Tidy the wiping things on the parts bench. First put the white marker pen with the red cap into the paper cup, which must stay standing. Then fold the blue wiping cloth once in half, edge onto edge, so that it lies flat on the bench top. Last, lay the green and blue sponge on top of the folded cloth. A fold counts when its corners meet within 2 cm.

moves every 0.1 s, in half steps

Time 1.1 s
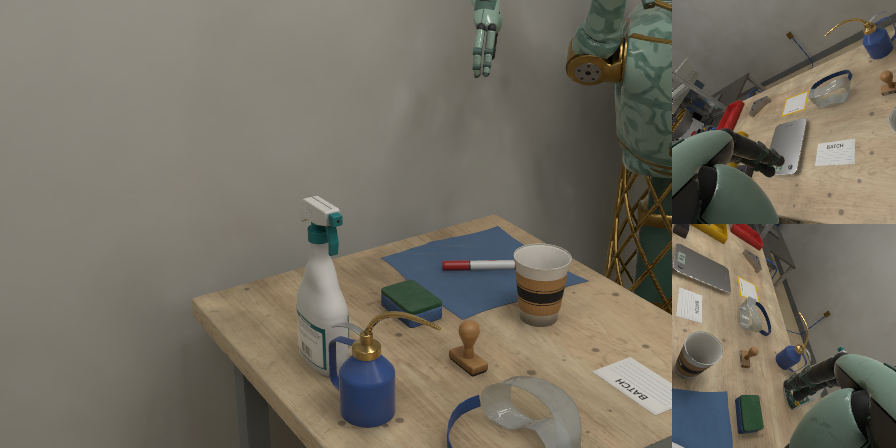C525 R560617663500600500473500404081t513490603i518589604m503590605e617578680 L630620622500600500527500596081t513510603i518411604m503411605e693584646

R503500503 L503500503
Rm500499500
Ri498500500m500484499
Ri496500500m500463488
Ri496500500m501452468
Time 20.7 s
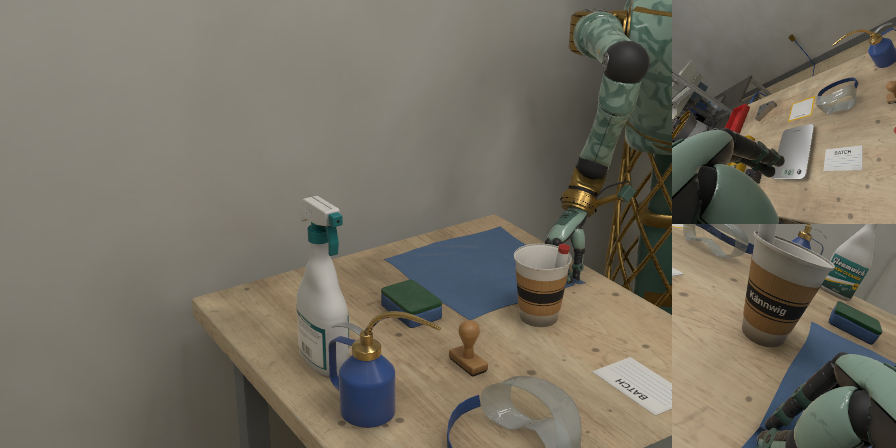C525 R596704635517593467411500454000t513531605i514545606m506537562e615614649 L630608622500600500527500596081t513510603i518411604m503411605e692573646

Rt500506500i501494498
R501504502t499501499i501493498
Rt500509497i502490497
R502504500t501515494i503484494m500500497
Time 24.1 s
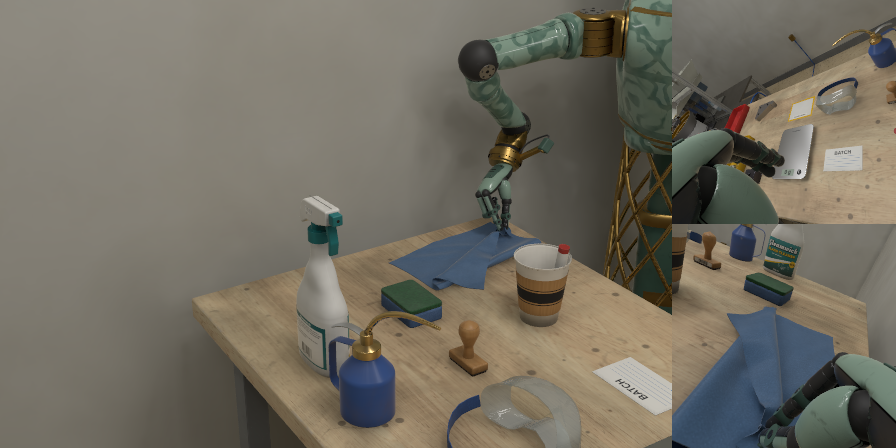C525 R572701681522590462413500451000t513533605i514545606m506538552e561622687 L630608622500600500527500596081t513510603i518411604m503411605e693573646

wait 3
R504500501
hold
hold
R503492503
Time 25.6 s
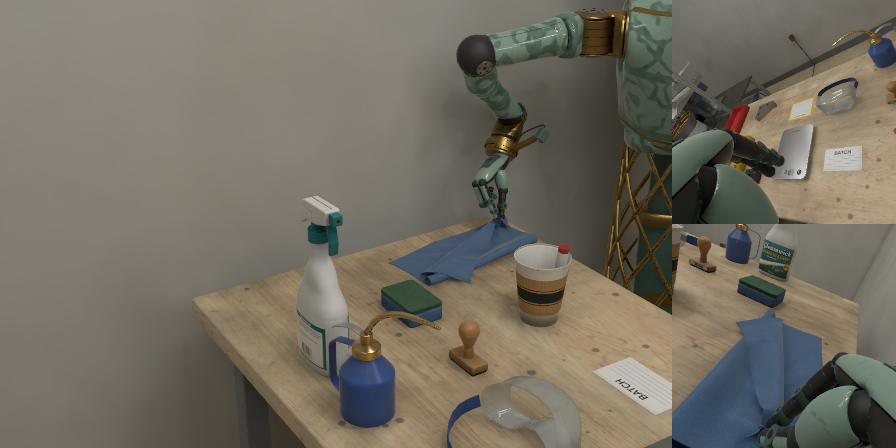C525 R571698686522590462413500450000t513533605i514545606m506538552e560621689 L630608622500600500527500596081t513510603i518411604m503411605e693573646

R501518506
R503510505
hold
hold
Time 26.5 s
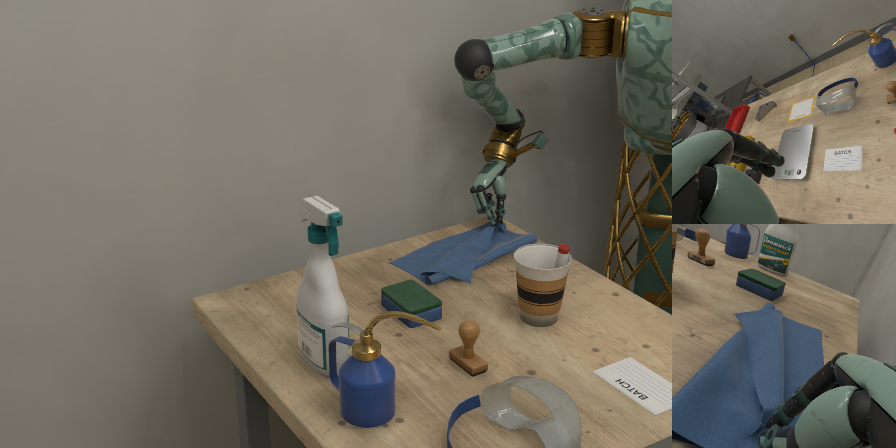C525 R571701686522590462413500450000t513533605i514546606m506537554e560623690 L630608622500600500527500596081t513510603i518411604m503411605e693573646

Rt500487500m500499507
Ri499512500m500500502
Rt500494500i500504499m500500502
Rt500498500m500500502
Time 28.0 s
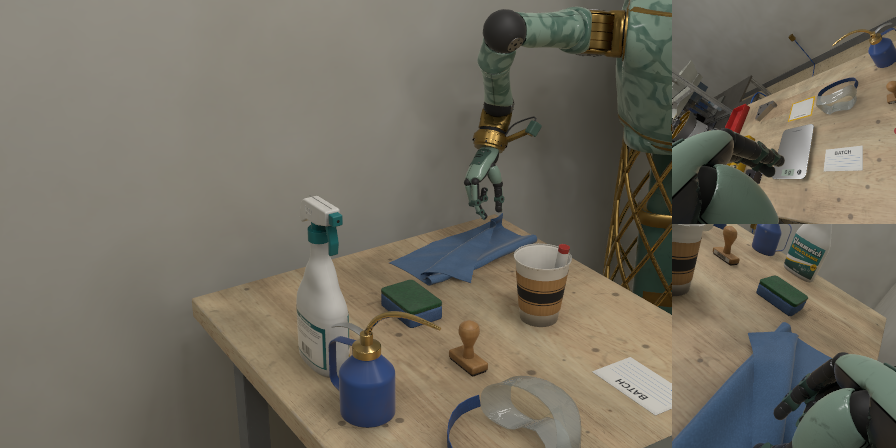C525 R566691675525595483422509438013t513521604i513558605m506536562e572604670 L630608622501600500527500596081t513510603i518411604m503411605e693573646

R482484440527472531500e592466428
R482488440527472533500
R482494438524470535500
R483498436520470536500
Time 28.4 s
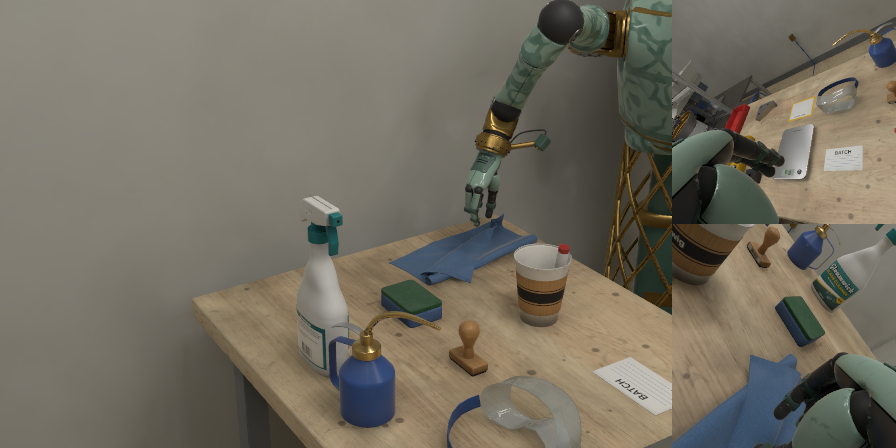C525 R560688661502600507435506424013t513521604i513558605m506536562e592599656 L630608622500600500527500596081t513510603i518411604m503411605e693572646

R483504436518470535500
R481510436516470537500
R480522438512472536500
R485534445509474531500e532558485
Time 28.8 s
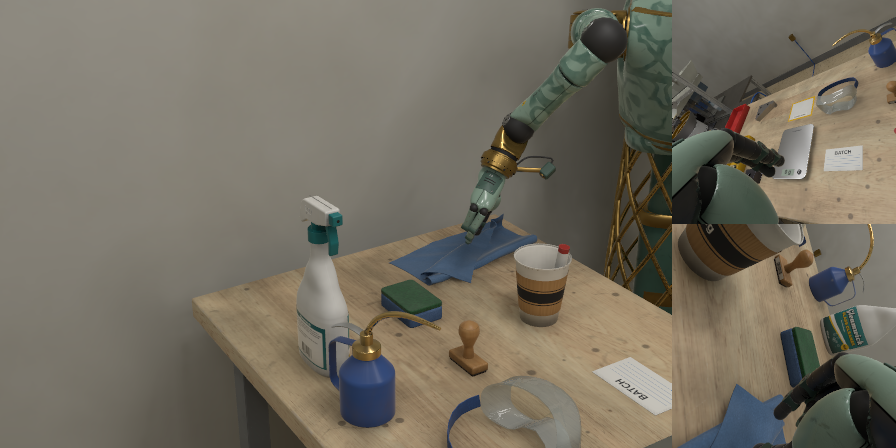C525 R554691647472595517453502412013t513521604i513558605m506536562e607607650 L630608622500600500527500596081t513510603i518411604m503411605e693572646

R491536461505482520500e508546494
R495532480503492511500e492530498
R497520495e492518500
hold
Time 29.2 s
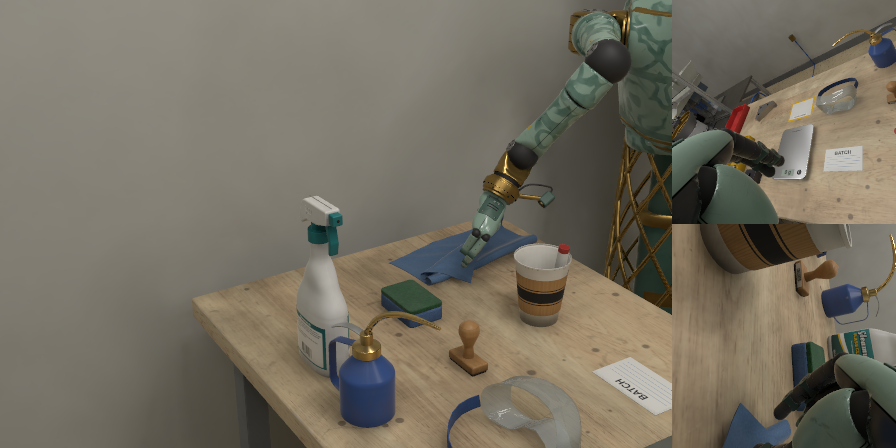C525 R552697641461591517460501408013t513521604i513558605m506536562e608614649 L630608622500600500527500596081t513510603i518411604m503411605e692573646

hold
R504498501
R504502501
R502514500
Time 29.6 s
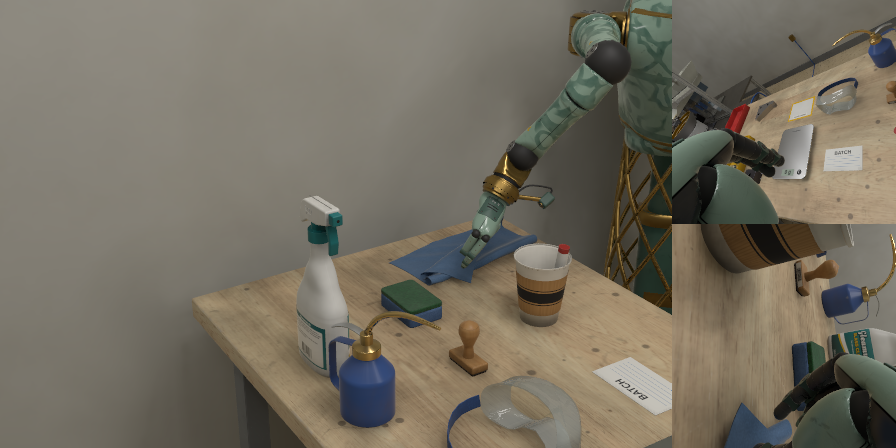C525 R552698641461591517460500408013t513521604i513558605m506536562e608614649 L630608622500600500527500596081t513510603i518411604m503411605e693573646

R501526502
R503532503
R503530503
R503518503
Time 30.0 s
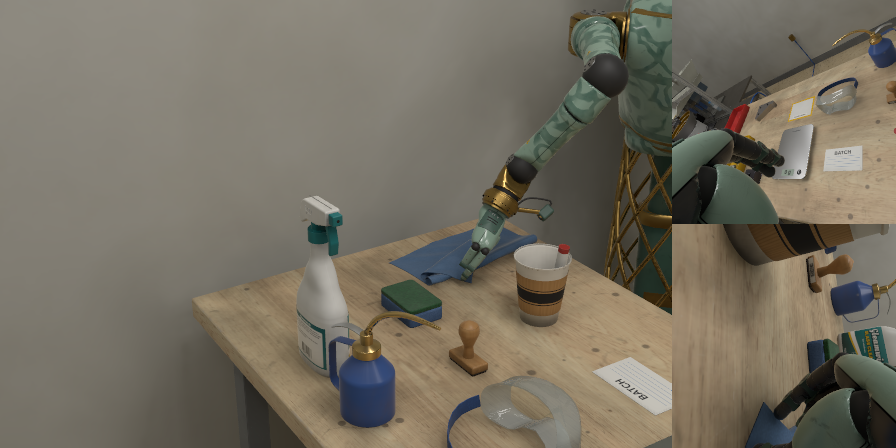C525 R552704641461591517460500408013t513521604i513558605m506536562e607620649 L630608622500600500527500596081t513510603i518411604m503411605e692573646

Rt500501500i500501500
Rt501505499i500497499
Rt502509498i501492498m500500498
Rt502513496i501487497m500500497
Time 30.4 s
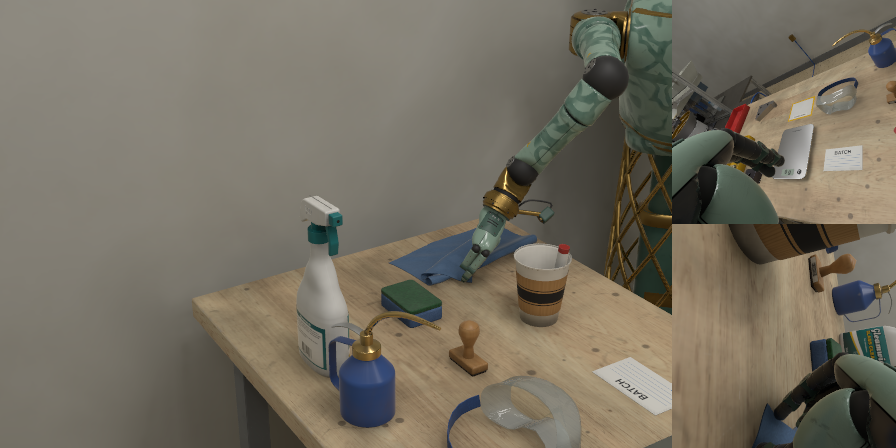C525 R552705641461591517460500408009t511525604i513556604m506536562e607621649 L630608622500600500527500596081t513510603i518411604m503411605e692573646

Rt503513496i502488497
Rt502510497i501491498m500500497
Rt501504500i500497500m500500497
Rt501502500i500499500
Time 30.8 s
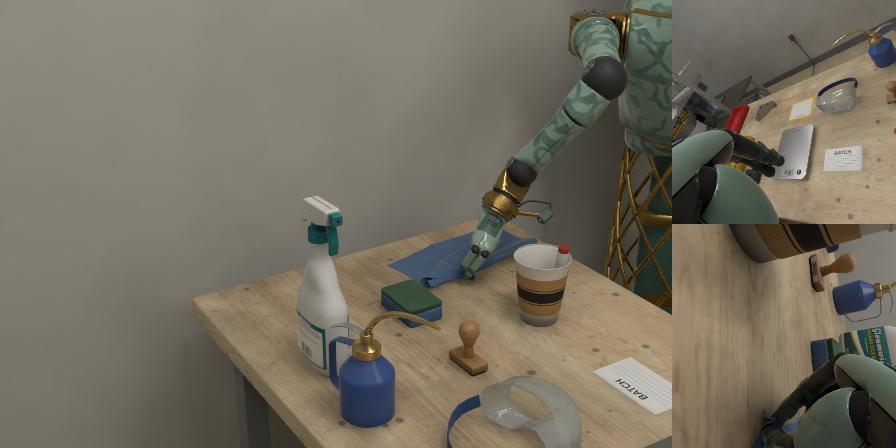C525 R552705641461591517460500408000t513534601i514547602m506536558e607621649 L630608622500600500527500596081t513510603i518411604m503411605e692573646

Rt501505499i501496499m500500497
Rt501507498i501493498
Rt500503500i500497500m500500497
R501496502t501505499i501495499
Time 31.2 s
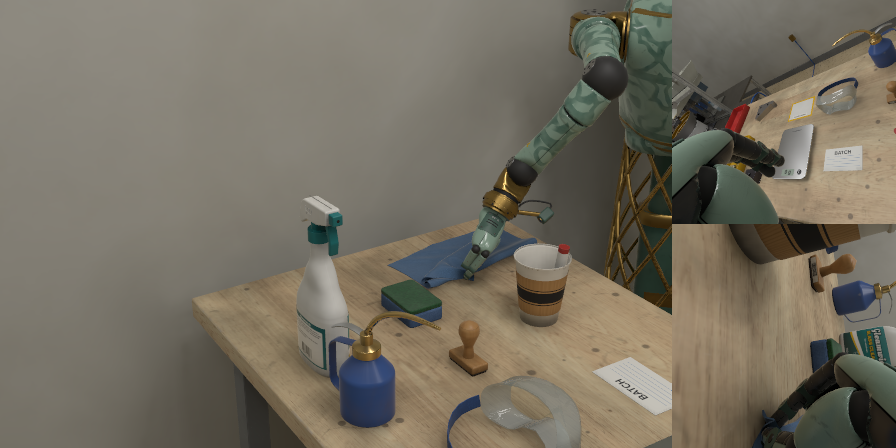C525 R552705641461591517460500408000t513534602i514547603m506536554e607621649 L630608622500600500527500596081t513510603i518411604m503411605e692573646

R501480502499502498500t501508498i501493498m500501498
R499462504498504493500t501507498
R501454506496504493500t500502500i500498500
R502456507496504493500m500501500
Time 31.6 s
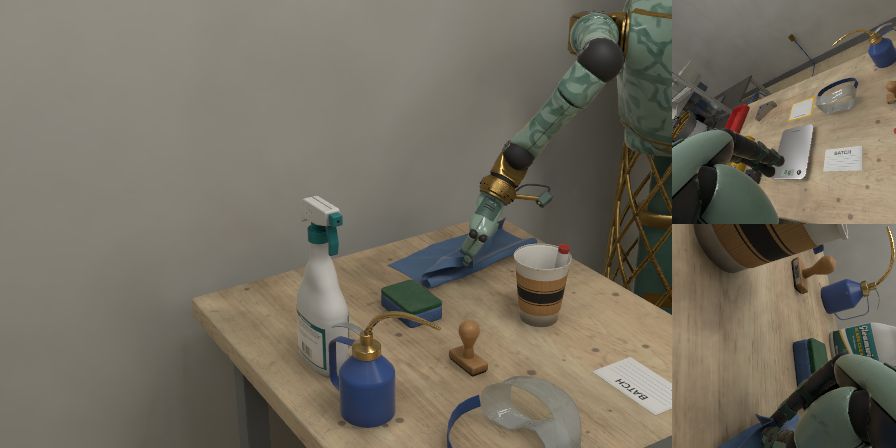C525 R552697641466593516458500409000t513534603i514547604m506537553e605613650 L630608622500600500527500596081t513510603i518411604m503411605e692573646

R503472503
R502490500t501503499i501497499
hold
Ri500497499
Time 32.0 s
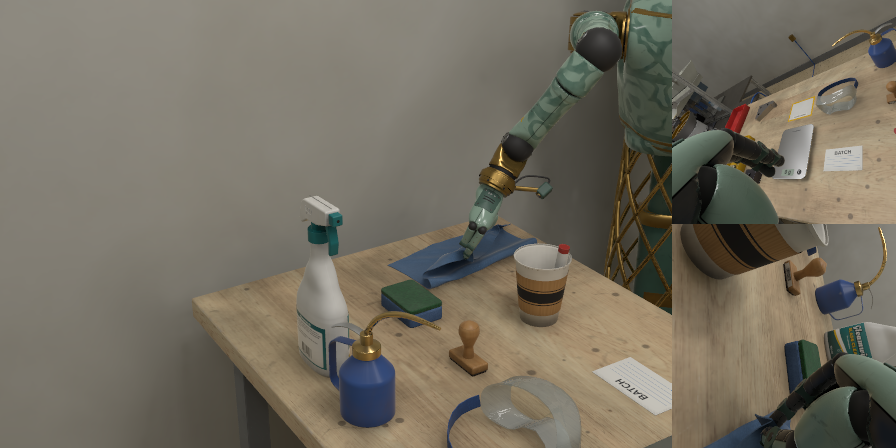C525 R552695641467593515457500410000t513534603i514547604m506538553e604609650 L630608622500600500527500596081t513510603i518411604m503411605e693573646

hold
R501496504498502500500
R498476510494508490500
R492456515490514481500
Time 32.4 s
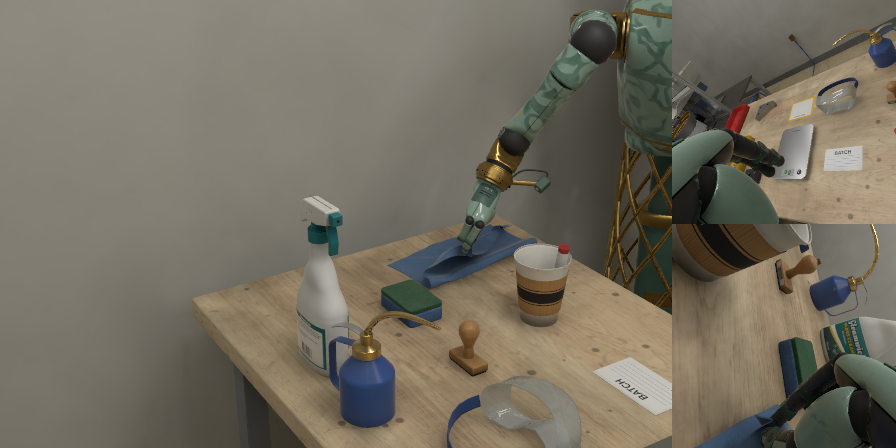C525 R551691642473595514454500411000t513534603i514547604m506538553e602606651 L630608622500600500527500596081t513510603i518411604m503411605e693573646

R483448519482518471500
R476452521476524463500
R469476525472526462500
R462504528469526466500
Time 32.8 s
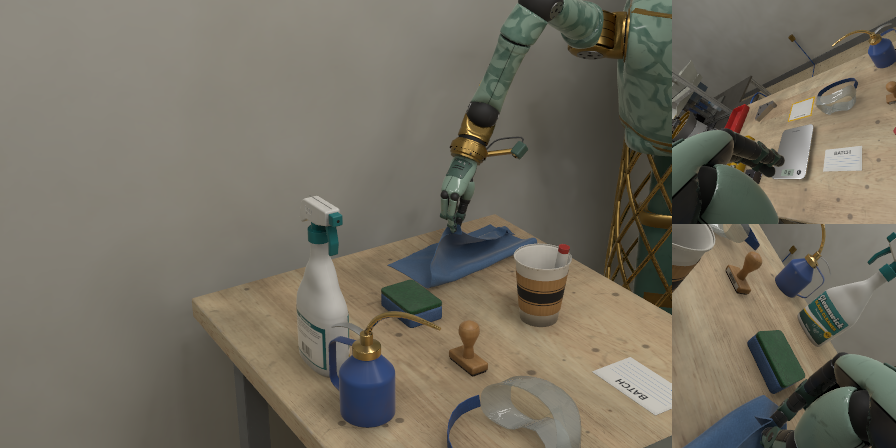C525 R546684646501600497438498421000t513534603i514547604m506538553e582592666 L630608622500600500527500596081t513510603i518411604m503411605e693573646

R460528529468526470500e410534573
R457544531471524474500e422558567
R462546530478520482500e438564561
R464540528482514487500t501505498i501495498e457558549
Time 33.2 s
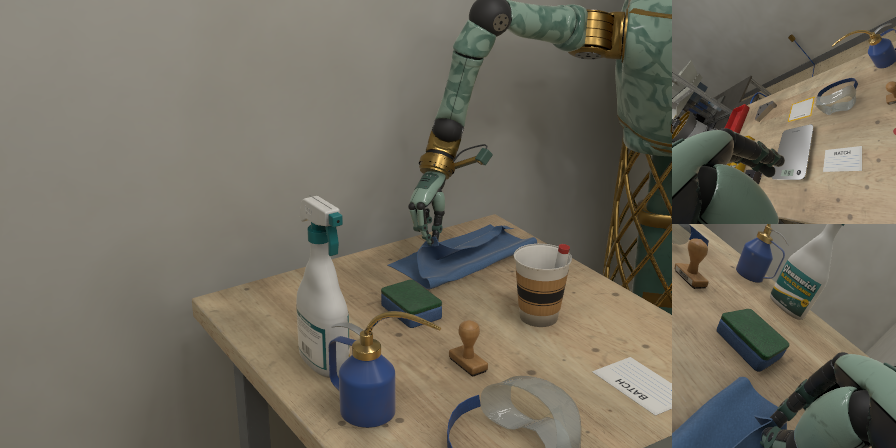C525 R536694652517596476426496433000t513534603i514547604m506538553e565601682 L629608622500600500527500596081t513510603i518411604m503411605e693573646

R469536525486510490500t501507498i501494498
R472532524489508493500t501508497i501492497
R477526519493506496500t501510497i501491497
R482518514496504499500t502511496i502489496
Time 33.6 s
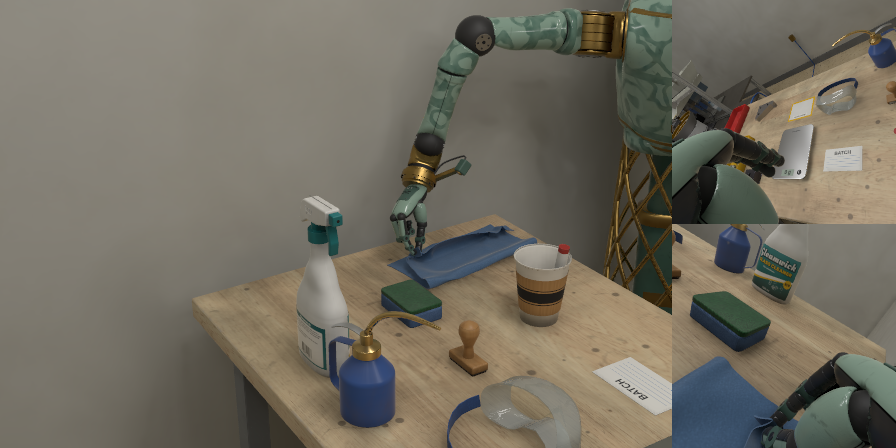C525 R530700656520593468422496438000t512535603i514547604m506538553e560612689 L630608622500600500527500596081t513510603i518411604m503411605e693573646

R492508508t502509496i502490496
Rt501505498i501494498
R506498501t501504499i501496499
Ri500496499
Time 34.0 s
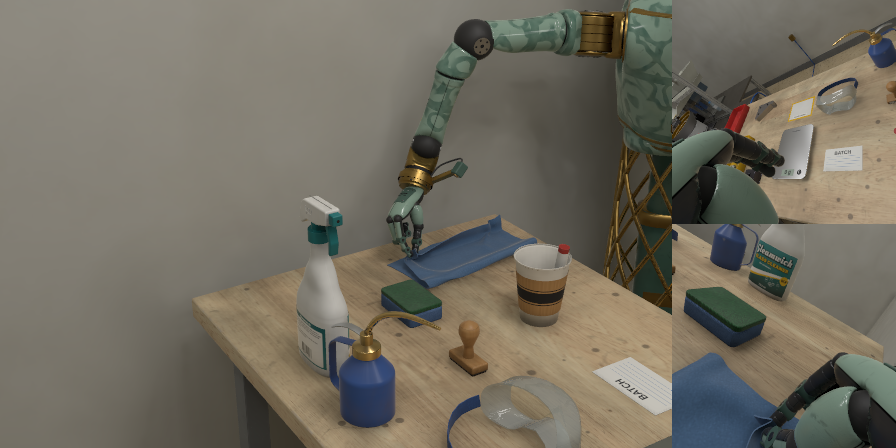C525 R529701656520593468422495438000t513534603i514547605m506538553e560614690 L630608622500600500527500596081t513510603i518411604m503411605e693573646

hold
hold
hold
hold
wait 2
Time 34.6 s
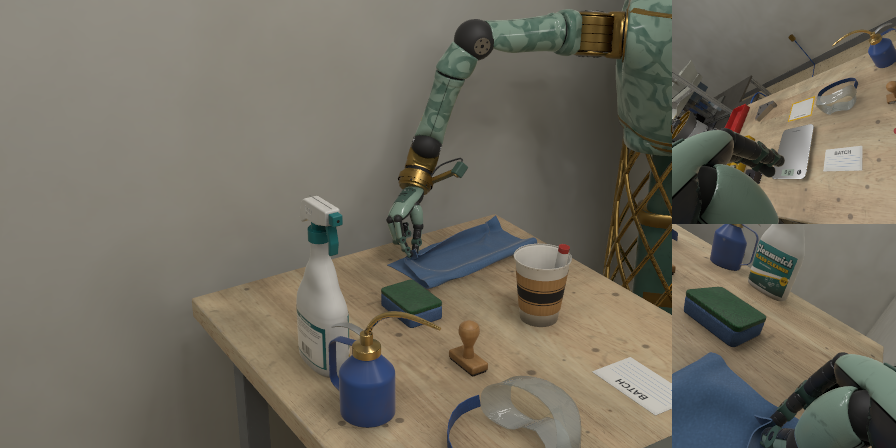C525 R529701656520593468422495438000t513535604i514547605m506538553e560614690 L630608622500600500527500596081t513510603i518411604m503411605e693573646

Rt501503499i501497499m500500501
Rt500496500i500502500m499499504
Rt500489501i499508501m499499507
Rt500487501i499510501m500499507
Rm500500505
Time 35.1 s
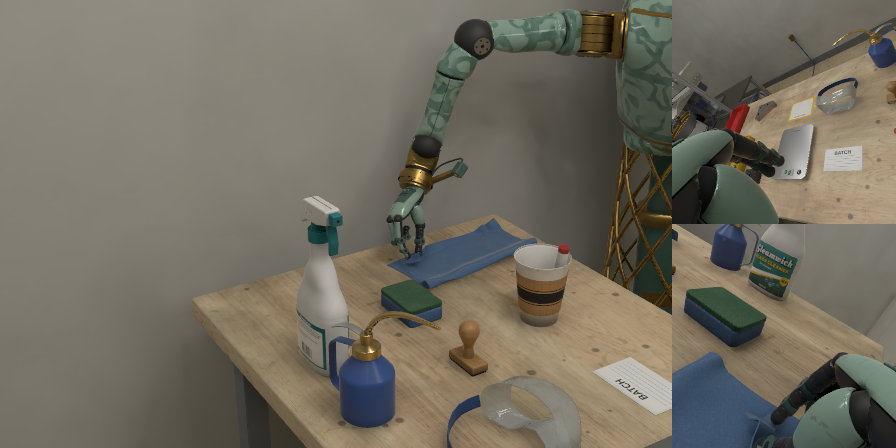C525 R529701656520593468422495438008t513525604i513554606m505537560e560614690 L630608622500600500527500596081t513510603i518411604m503411605e693573646

Rm500499503
Rm500500502
hold
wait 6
R506498501
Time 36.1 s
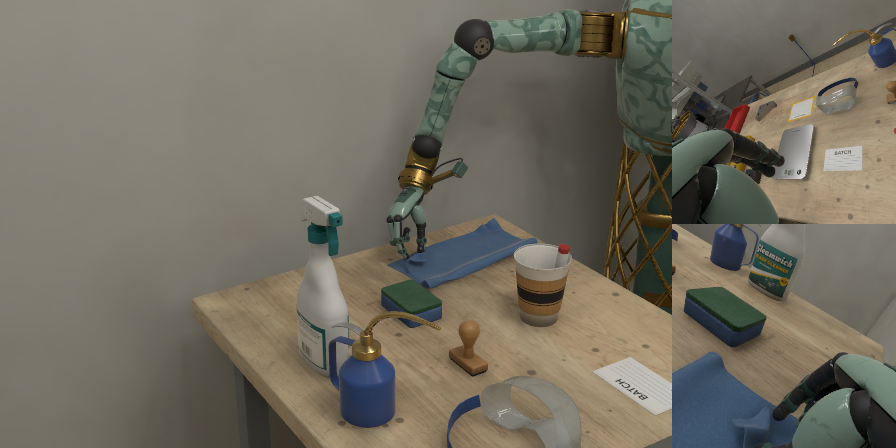C525 R529701656520593468422495438013t513521604i513557606m505536562e560614690 L630608622500600500527500596081t513510603i518411604m503411605e693573646

hold
hold
R504496501
R504494501
R502478500503500503500
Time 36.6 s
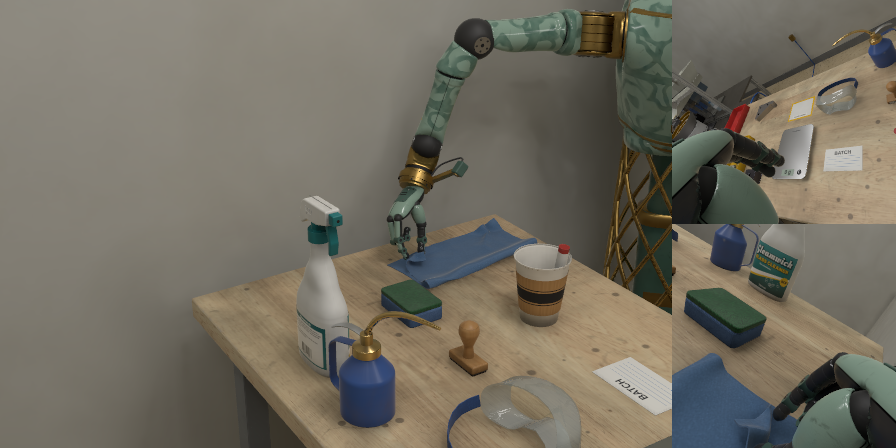C525 R529700656519593469422495438013t513521604i513557606m505536562e560613690 L630608622500600500527500596081t513510603i518411604m503411605e693573646

R500460500508500508500
R500454500510500509500
R501456502508500508500
R501472502505500505500
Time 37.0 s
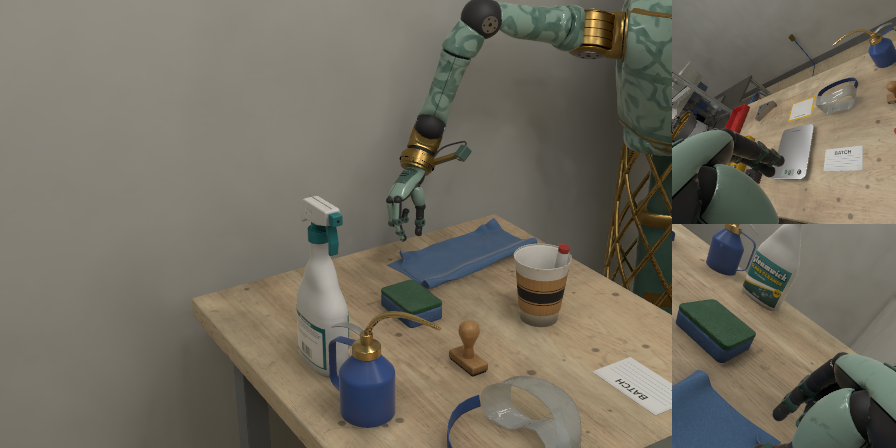C525 R528691656514596475422494438013t513521604i513557606m505537562e562603687 L630608622500600500527500596081t513510603i518411604m503411605e693573646

hold
hold
hold
hold
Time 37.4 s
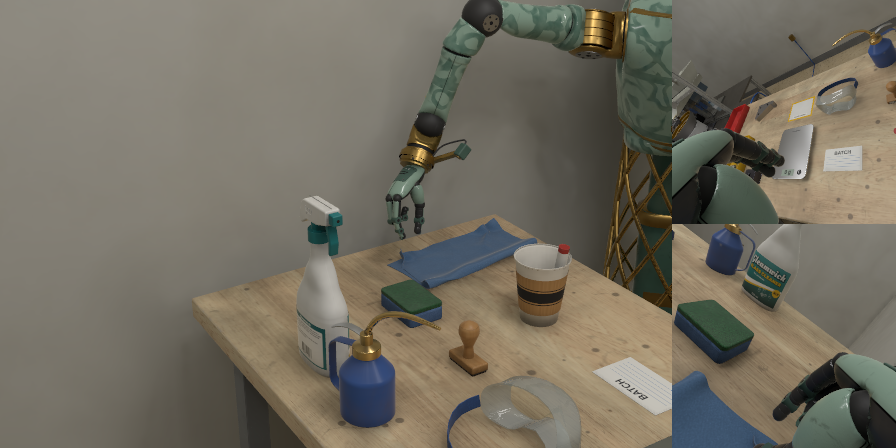C525 R527691656514596475422495438013t513521604i513557606m505537562e562603687 L630608622501600500527500596081t513510603i518411604m503411605e693573646

R506498501t500497500i500503500
Rt500488500i500512500
Rt500480500i500520500
Rt500476500i500522500
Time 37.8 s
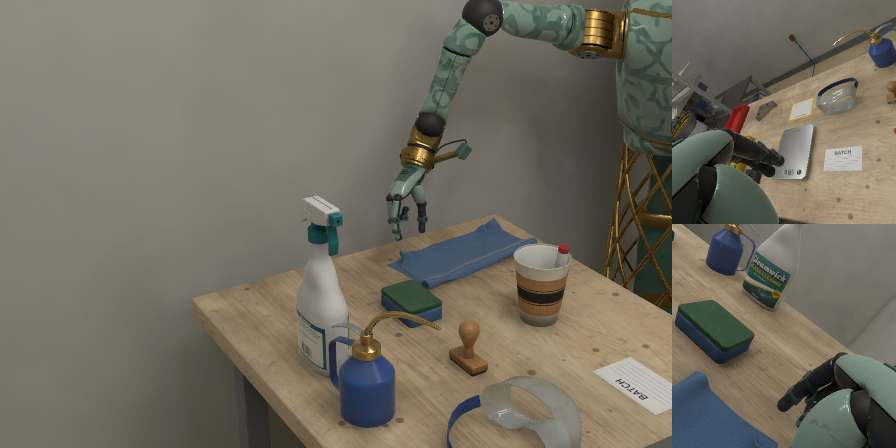C525 R528691656514596475422495438033t513508605i513571606m505537562e562602687 L630608622500600500527500596081t513510603i518411604m503411605e693573646

Ri500516499
Ri500509499
hold
hold
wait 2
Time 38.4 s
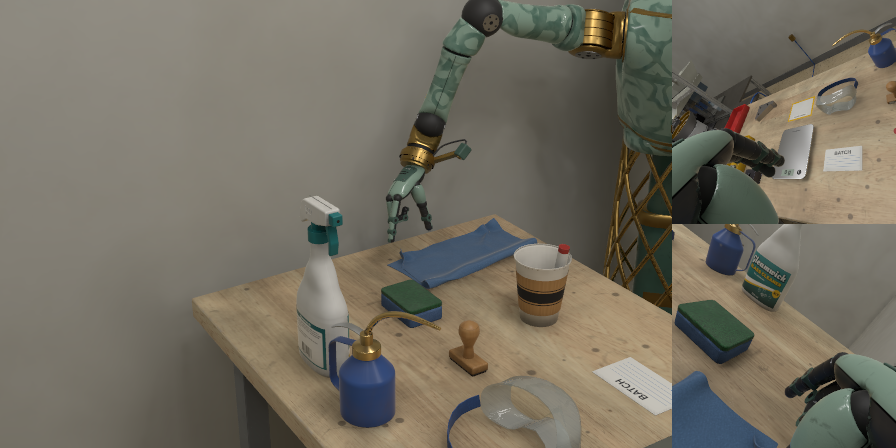C525 R528691656514596475422495438054t512494605i513584605m505537562e562603687 L630608622500600500527500596081t513510603i518411604m503411605e693573646

R513506515505500497500
R523514530511498497500
R533522543516496494500
R537528550517494490500
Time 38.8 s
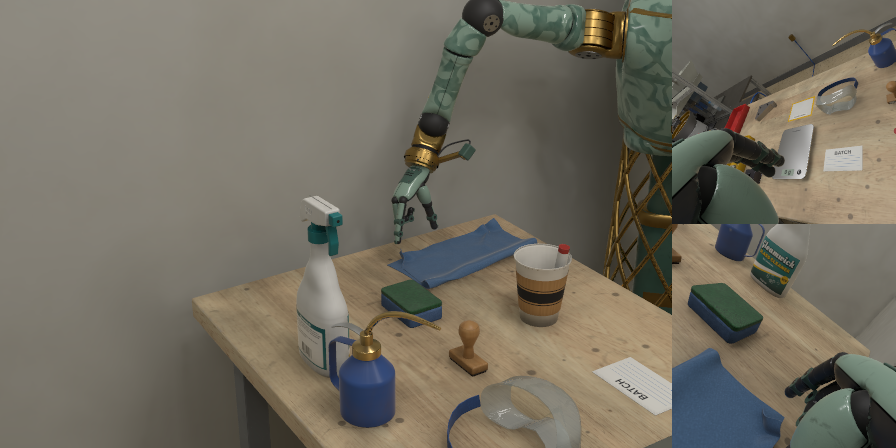C525 R532694662517597482423502436054t513494605i513584605m505537562e563602687 L630608622500600500527500596081t513510603i518411604m503411605e693573646

R524528537514496493500
R504528515509498496500
R492524500
R485516492502500499500
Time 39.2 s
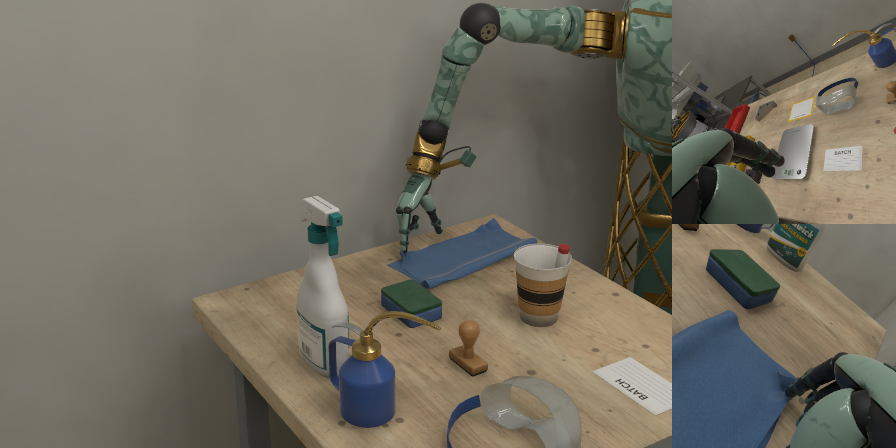C525 R533701667521597490425510435054t513494605i513584605m505537562e561607687 L630608622500600500527500596081t513510603i518411604m503411605e693573646

R486510488
R486506488
R488502491500500502500
R489500493
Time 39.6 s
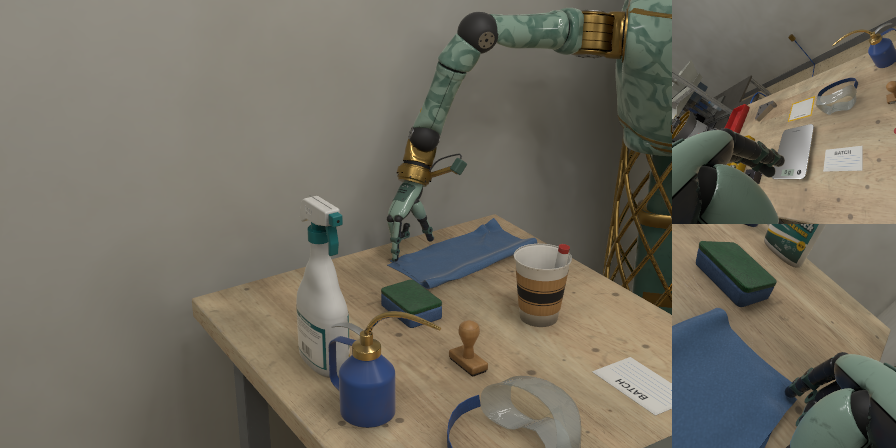C525 R529703664522597491425511435054t513494605i513584605m505537562e561610687 L630608622500600500527500596081t513510603i518411604m503411605e693573646

R493500496
R499502498
hold
hold
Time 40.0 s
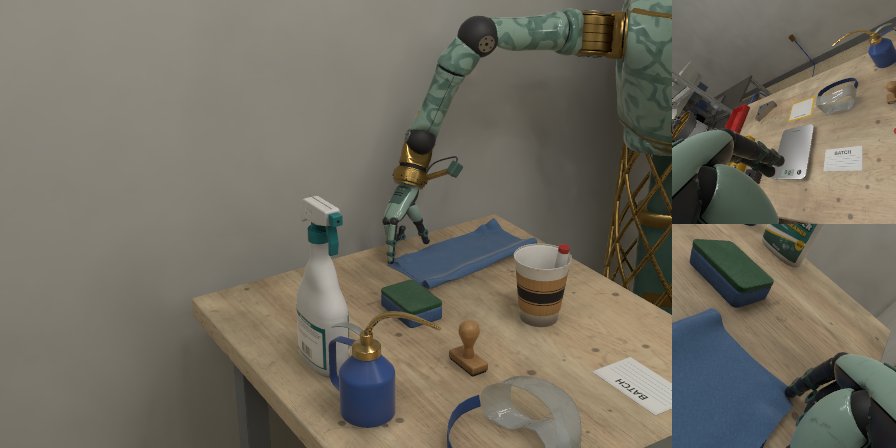C525 R527703663521597491425510435054t513494605i513584605m505537562e561612687 L630608622500600500527500596081t513510603i518411604m503411605e693573646

hold
R506484501
R506466499
R506452493
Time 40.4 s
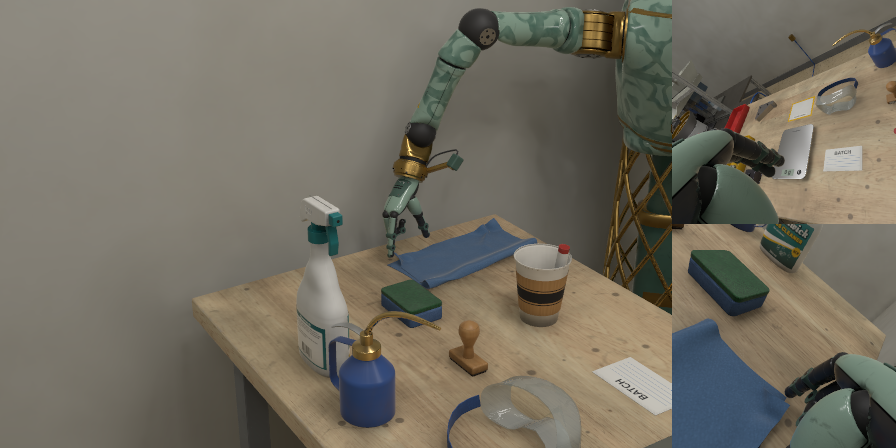C525 R527698662521597491425510435054t513494605i513584605m505537562e561608687 L630608622500600500527500596081t513510603i518411604m503411605e693573646

R507448489
R506466493
hold
hold
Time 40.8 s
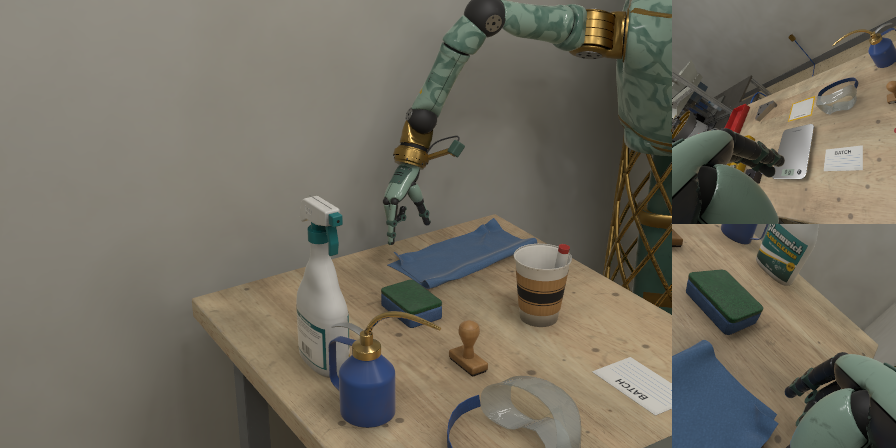C525 R527693661521597491425510435054t513494605i513584605m505537562e563602686 L630608622500600500527500596081t513510603i518411604m503411605e693573646

hold
hold
R506498501
R508498502
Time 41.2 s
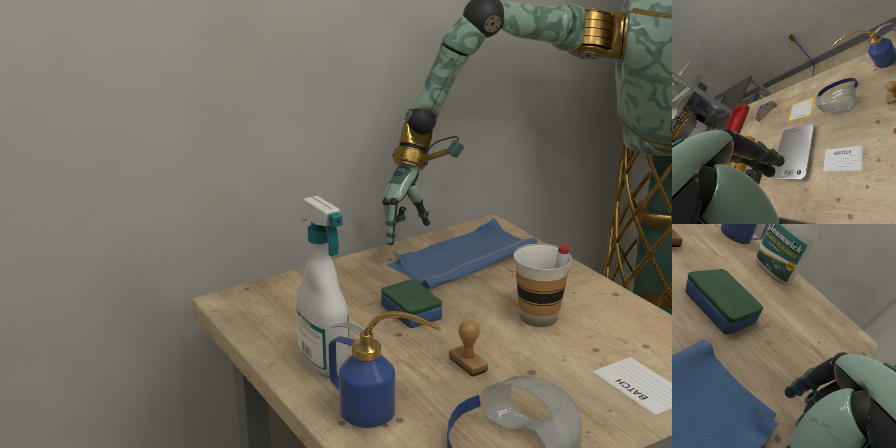C525 R527693661521597491425510435054t513494605i513584605m505537562e563602686 L630608622500600500527500596081t513510603i518411604m503411605e693573646

hold
hold
hold
R504492476495504503500
R503482445488508505500
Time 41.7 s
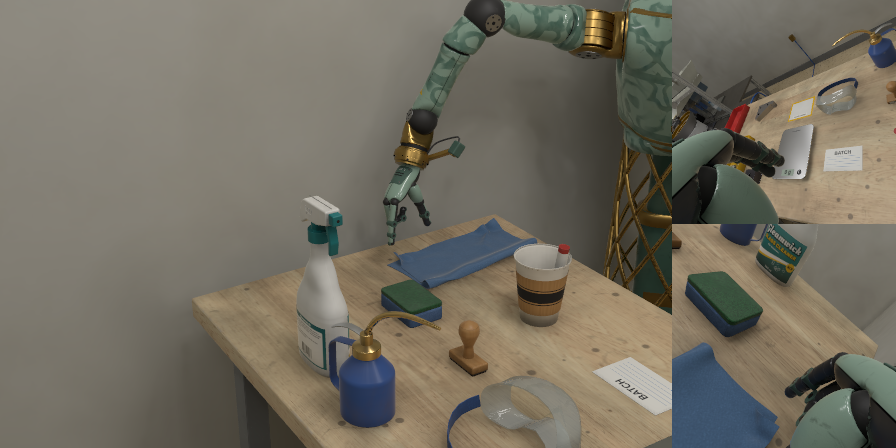C525 R527692658520597489424509436054t513494605i513584605m505537562e563602685 L630608622500600500527500596081t513510603i518411604m503411605e693573646

R503474418484514508500
R506472401481518510500
R508476391481518510500
R509482389479518511500
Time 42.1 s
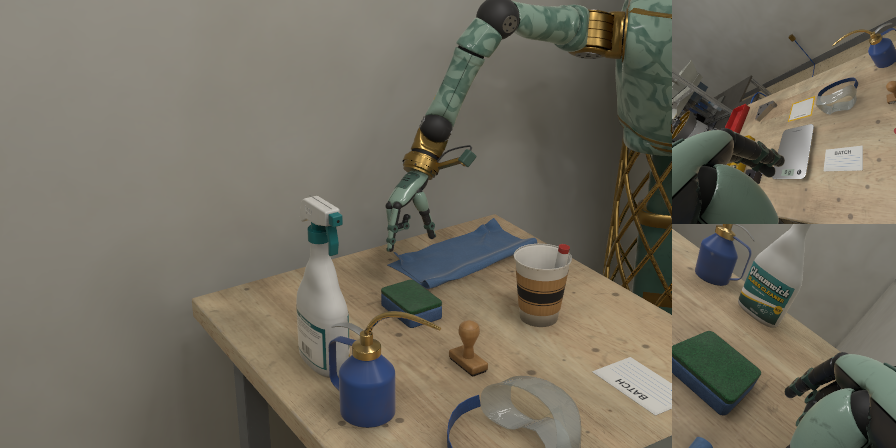C525 R527687637512596474416496445054t513494605i513584605m505537562e569602675 L630608622500600500527500596081t513510603i518411604m503411605e693573646

R508494391481518512500
R508508399483516510500
R502524435488510505500
R496534472
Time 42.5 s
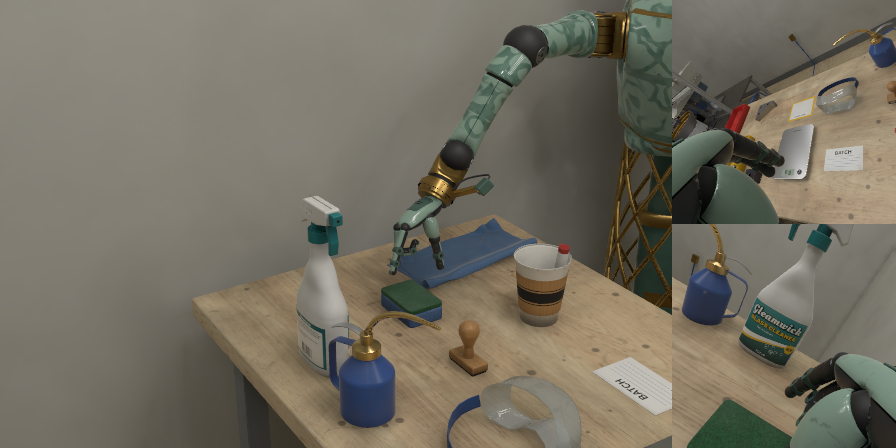C525 R527689615502593463412485456054t513494605i513584605m505537562e577612663 L630608621500600500527500596081t513510603i518411604m503411605e693573646

R495522495
R500504502498500501500
hold
R507498504
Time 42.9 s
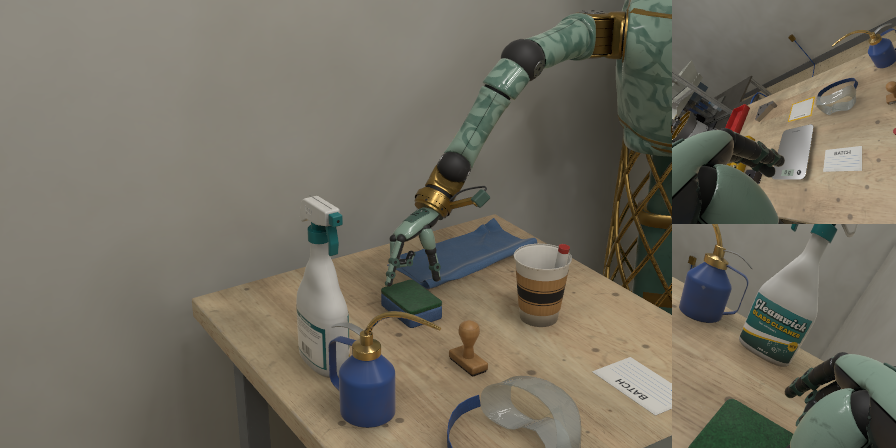C525 R526692614502592462411484457054t513494605i513584605m505537562e576616663 L629608622501600500527500596081t513510603i518411604m503411605e693573646

R506502501
R502520499
R497538497
R498544500
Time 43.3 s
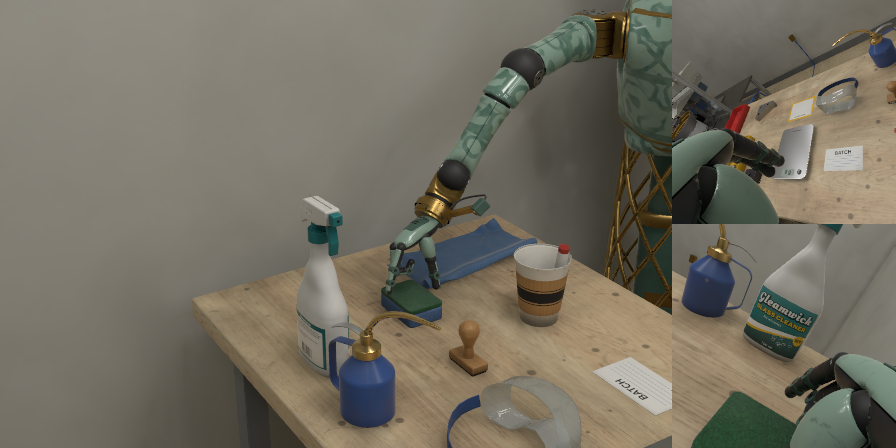C525 R525697613502593462412484456054t513494605i513584605m505537562e576622664 L630608622500600500527500596081t513510603i518411604m503411605e693573646

R501540502
R505522505
hold
hold
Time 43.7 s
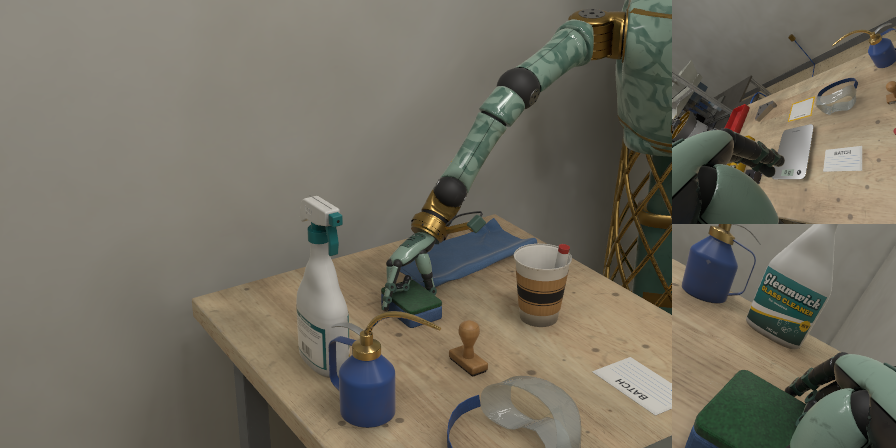C525 R524702613502592462411484457054t513494605i513584605m505537562e576629666 L630608622501600500527500596081t513510603i518411604m503411605e693573646

hold
hold
R507498504
Rt500508500i500491500
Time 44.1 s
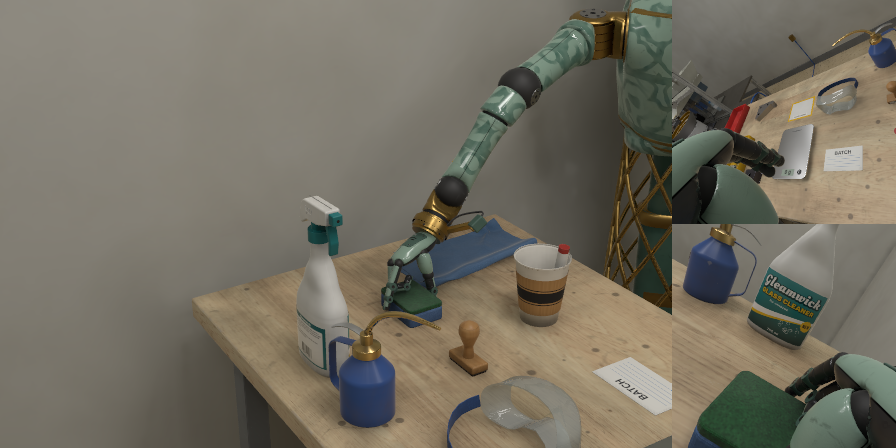C525 R525702612502592462411484456054t513494605i513584605m505537562e576629666 L630608622500600500527500596081t513510603i518411604m503411605e693573646

Rt500512500i500488500
Ri500489500
Rt500509500i500496500
Rt500504500i500495500
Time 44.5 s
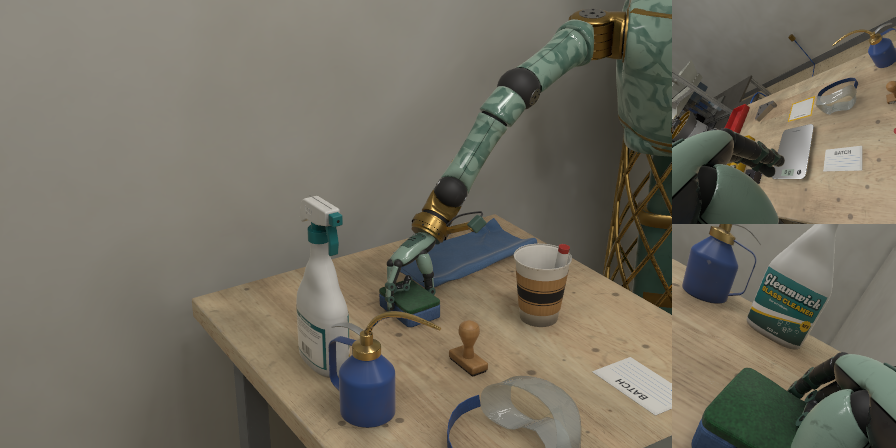C525 R525702612502592462411484456039t513504605i513575605m505537562e576629666 L630608622500600500527500596081t513510603i518411604m503411605e693573646

Rt500505500
hold
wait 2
Rt500503500i500495500
Rt500507500i500491500m500500498
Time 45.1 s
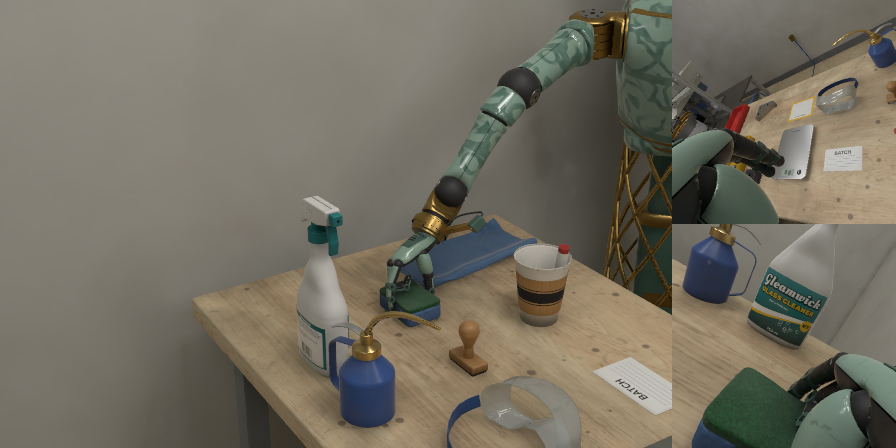C525 R525702612502592462411484456036t513506605i513572605m505537562e576629666 L630608622500600500527500596081t513510603i518411604m503411605e693573646

Rt500508500i500490500m500500497
Ri501491500
Rt501509500i501492500m500500497
Ri501492499m500500497
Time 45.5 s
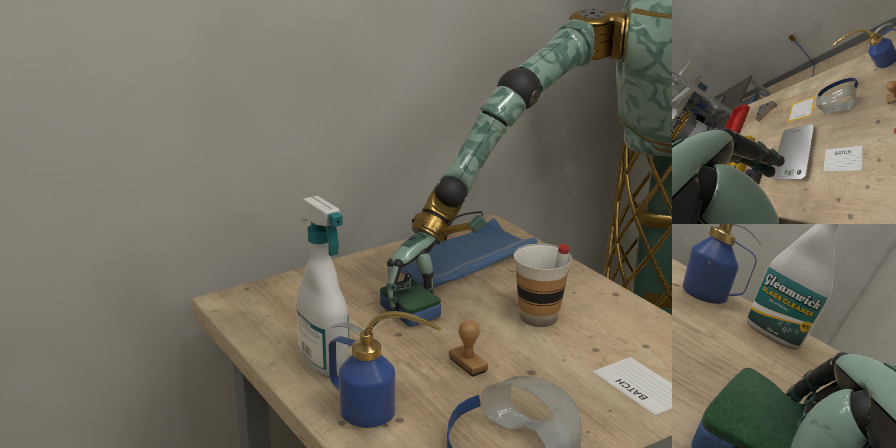C525 R525702612502592462411484456031t513509605i513568605m505537559e576629666 L630608622500600500527500596081t513510603i518411604m503411605e693573646

hold
Ri500494499m500500497
Rt500505500i500496500
Rt500504499i500497500
R509494506t499503499i500498500m500500501
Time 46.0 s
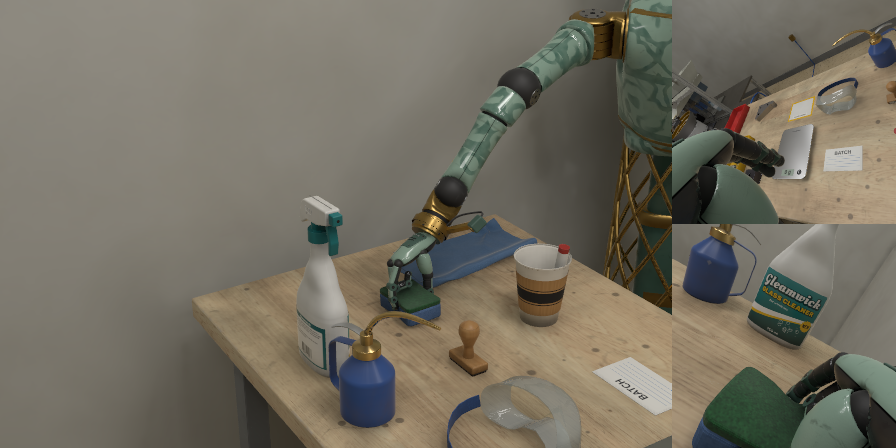C525 R525702612502592462411484456030t513509605i513567605m505537555e576629666 L630608622500600500527500596081t513510603i518411604m503411605e693573646

R511494507t499502500i500498500m500500503
Rt500502500
R507496504i500498500m500500503
Rm500500502
